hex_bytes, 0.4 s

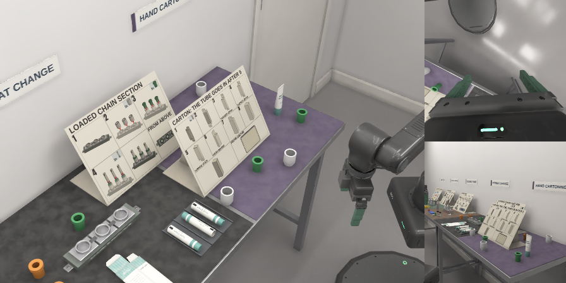R 384 1014 880, 0 100 0, 3 0 -100, 110. Base. Camera 1307, 1 67 74, 100 -2 0

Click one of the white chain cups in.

7B273980380C7E7839095800800800
